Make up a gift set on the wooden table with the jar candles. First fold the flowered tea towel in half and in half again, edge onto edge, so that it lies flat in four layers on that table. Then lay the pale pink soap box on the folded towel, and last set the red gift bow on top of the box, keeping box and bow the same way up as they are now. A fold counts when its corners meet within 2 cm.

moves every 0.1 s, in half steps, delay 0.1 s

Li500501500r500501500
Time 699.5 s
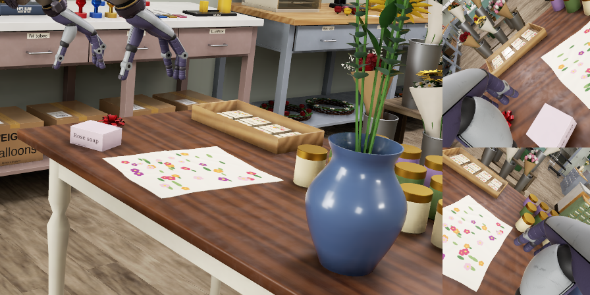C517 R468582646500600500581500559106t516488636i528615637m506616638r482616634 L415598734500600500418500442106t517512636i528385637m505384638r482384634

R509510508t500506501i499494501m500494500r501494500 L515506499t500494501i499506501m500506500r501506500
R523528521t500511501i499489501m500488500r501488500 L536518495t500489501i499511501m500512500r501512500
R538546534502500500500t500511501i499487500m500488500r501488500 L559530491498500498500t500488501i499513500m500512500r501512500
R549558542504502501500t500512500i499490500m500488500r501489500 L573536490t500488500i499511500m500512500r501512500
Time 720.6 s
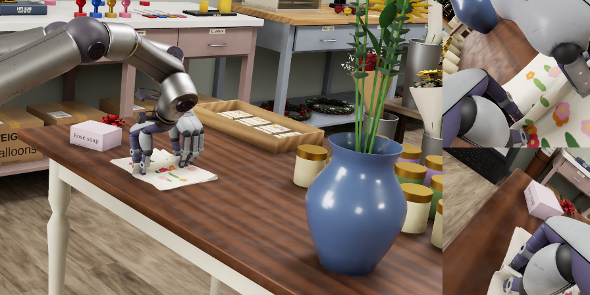C517 R463651689497600499440500580001t516538638i523555638m505556638r488553634 L489651709504600502439501580001t516462638i523442639m506446639r488447634

Rt502519494i499491496m500497497 L498510502t501487497i499506498m500504498
Rt504530489i499485493m500494496 Lt502476492i499512495m500508496
Rt505534486i498481492m500492496 Lt504466485i499518491m500511494
Lt504466485i498519491
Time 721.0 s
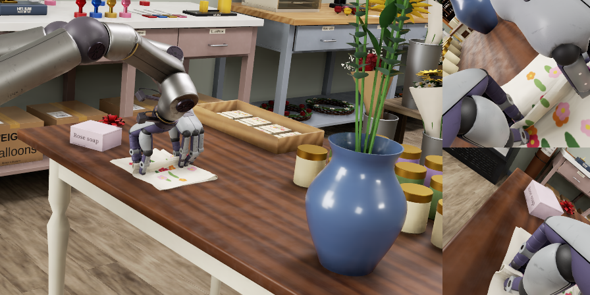C517 R463651689497600499440500580000t516539637i523555638m506556637r488553634 L489651709504600502439501580000t516461638i523443638m506446639r488448634

hold
hold
R495492503 L495494505
R491476506 L492478509
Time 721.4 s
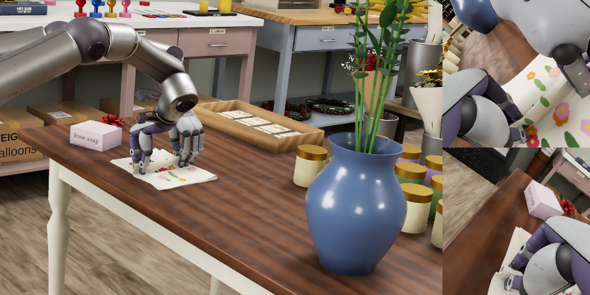C517 R463651689497600498440499580000t516540637i523555638m506555638r488553634 L489651709504600502440501580000t516459637i523443638m505446639r488447634

R487456514 L489458516
R486444518 L486444520
R481436523 L481436525
R479432526 L478432528
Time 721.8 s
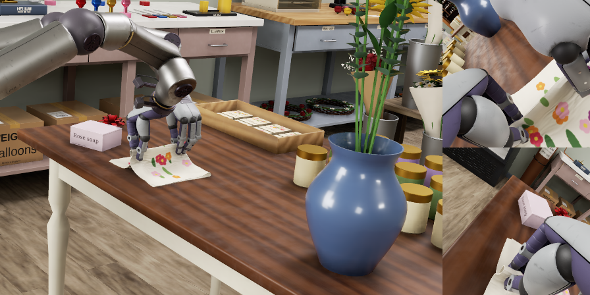C517 R460641692497600499440499580000t516540637i523555638m506555638r488553634 L487642712504600502439501580000t516459637i523443638m505446639r488447634

R476434532 L475430534
R473436535 L472434537
R468442539 L468442541
R465448546 L465448546
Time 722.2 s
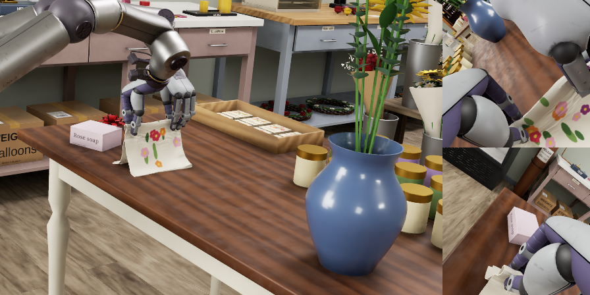C517 R454625701497600498440499580000t516540637i523555638m506555638r488553634 L480626720504600502439501580000t516459637i523443638m506446639r488448634

R462460550 L462458550
R459470553 L459468555
R460478549 L462478552
R467486543 L467488545
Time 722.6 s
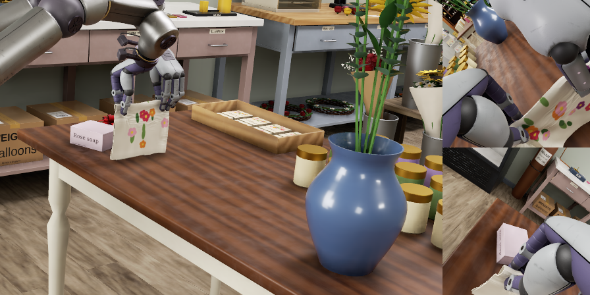C517 R445618711497600498440500580000t516540637i523555638m505555638r488553634 L472619731504600502439501580000t516459637i523443638m505446639r488448634

R473494535 L473492535
R481498525 L481496525
R489498512 L489498512
hold
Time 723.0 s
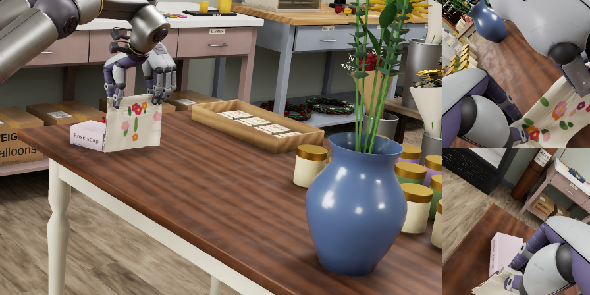C517 R441617717497600498440500580000t516540637i523555638m505555638r488553634 L467618737504600502439501580000t516459637i523443638m505446639r488448634

R500500500
hold
hold
R511506486 L511506488
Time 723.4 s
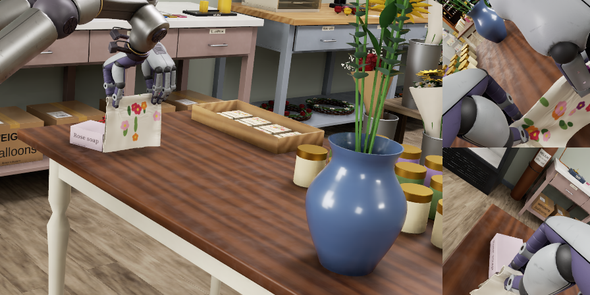C517 R441617717497600498440499580000t516540637i523555638m506555638r488553634 L467618737503600502439501580000t516459637i523443638m505446639r488448634

R522514472 L521512474
R530520461 L532520459
R533522455 L535522456
R536524452 L535526454
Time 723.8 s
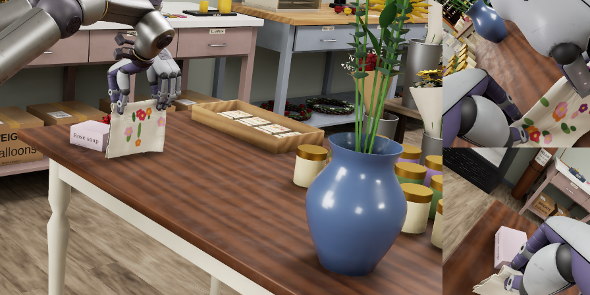C517 R447621709497600499440499580000t516540637i523555638m506555638r488553634 L473622729503600502439501580000t516459637i523443638m505446639r488448634

R536528452 L535528454
R533532453 L535532454
R533534455 L535532456
R533534455 L533536457
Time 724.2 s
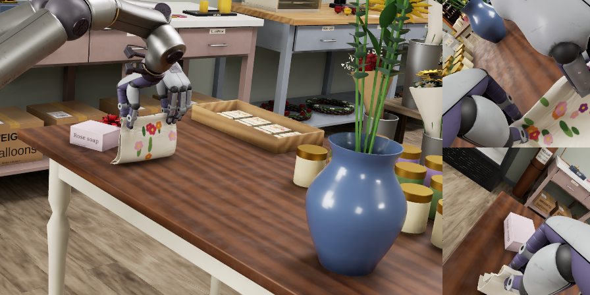C517 R454628699497600499440499580000t516540637i523555638m505555638r488553634 L481628719503600502439501580000t516459637i523443638m506446639r488448634

R533534457 L532536459500500498500
R533536457 L533536457501498496500
R533538457 L533534457
R531536455 L533534455503498496500
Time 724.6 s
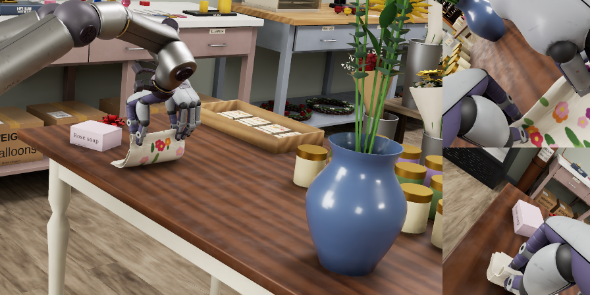C517 R461634691497600499440499580000t516540637i523555638m505555638r488553634 L487635711505600502439501579000t516459637i523443638m505446639r488448634

R530530459 L532532459
R525524466 L525524466501498496500
R519518473 L519518475501498496500
R511508484 L511508486
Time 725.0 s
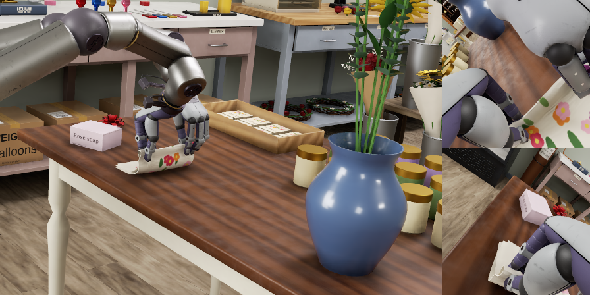C517 R467641683497600499440499580000t516540637i523555638m506555638r488553634 L493642703507600504438501578000t516459637i523443638m506446639r488448634

hold
hold
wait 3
Rt504531487r500501500 Lt504468486i499518492m500511494r500499500
Rt502514496i500499499m500508501r499513503 Lt502486496i500501500m500494500r499487504
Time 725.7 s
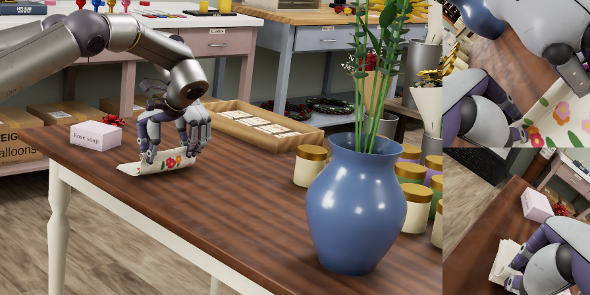C517 R468641682497600499440499580000t515540637i523555638m506555638r488553634 L494642702507600504438502578000t516459637i523443638m505446639r488448634

Rt501476503i503534504m500538504r497536505 Lt500524503i503472504m500462503r497464505
Rt501453501i505556500m500552502r495557500 Lt500549500i505447501m500443500r495442500
Rt502449499m500549498r496545498 Lt500553499i505451499m500453499r496455497
Rt501465495i503530495 Lt500535495i503470496
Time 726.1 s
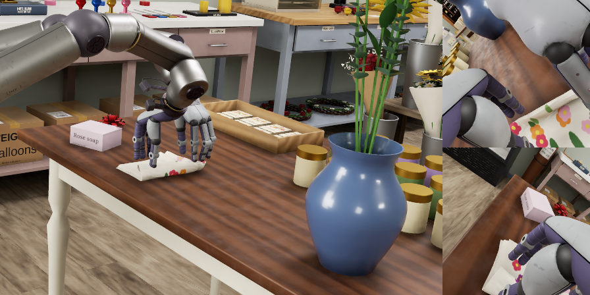C517 R468641682497600499440499580070t516511640i527596642m506597641r484598638 L494642702507600504438502578070t516490640i526406642m506402642r484402638

Rt500485496i501511497r499511497 Li501487497m500490497r499489497
Lt500505499
hold
hold
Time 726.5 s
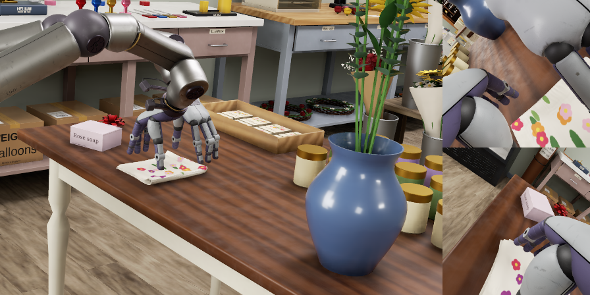C517 R468641682497600499440499580106t517488636i528615637m506616638r482615634 L494642702507600504438502578106t516513636i528386637m506385638r482385634

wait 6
R500498500 L500498500
R503484496 L497484504500496502500
R504464491500502500500 L495466507501490506500
R504444478500514500500 L488456512503480515500
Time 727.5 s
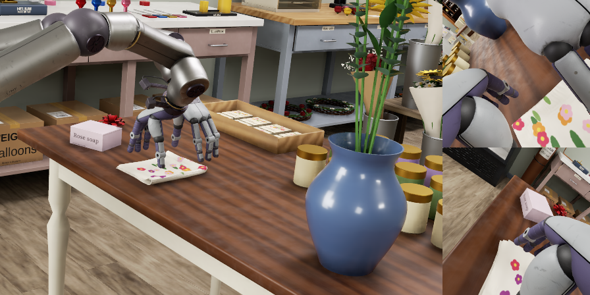C517 R468637681497600499441499581106t516487635i528615637m505616638r482616634 L493638703505600504435500576106t516513636i528385637m506385638r482384634

R503436466500530500500 L481458515504468523500
R498442457500542500500 L474472517505462527500
R495452454498550500500 L468484518508460530500
R493456452498554498500 L466492518512458533500
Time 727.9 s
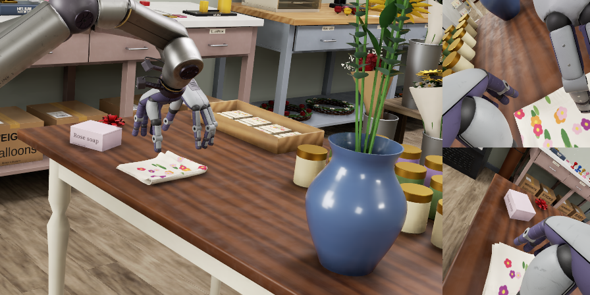C517 R468625673497600499467500594106t516487635i528615637m505616638r482616634 L487632707484598506419483556106t516513636i528385637m506385638r482384634

R493460454500554498500 L466494518512458531500
R493460452500554498500 L464496518515458527500
R493460454500552500500 L462496519518456522500
R493458452498554500500 L458496518521454518500
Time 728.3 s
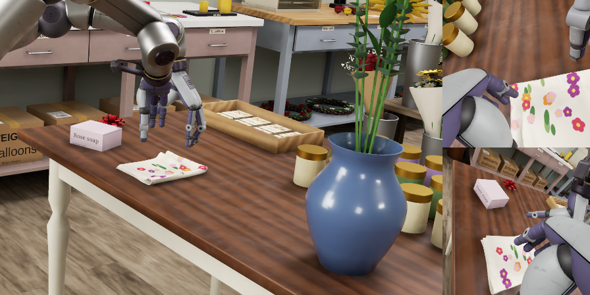C517 R467616662498600500507500600106t516487635i528615637m506616638r482616634 L478631711462592508411461525106t516513636i528385637m505385638r482384634

R493460452498554500500 L455496522522452512500
R492462456498552498500 L457496520521454508500
R492462458498550498500 L455496520522456504500
R494462458498550500500 L453496520522458500500
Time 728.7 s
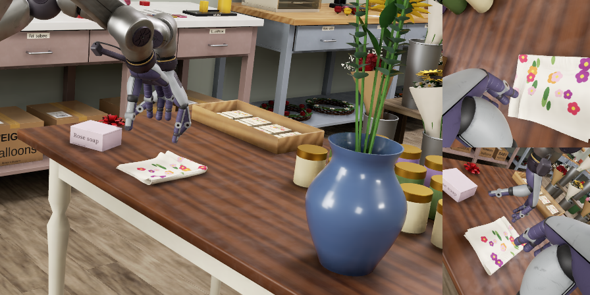C517 R465609653498600500541501591106t516487635i528615637m506616638r482616634 L469630715453588507412454491106t516513636i528385637m506385638r482384634

R493464460500548500500 L453494522521458496500
R493464460500548498500 L448494525522456492500
R492462458500550498500 L442492526521456488500
R493464460500550498500 L435492528521454484500
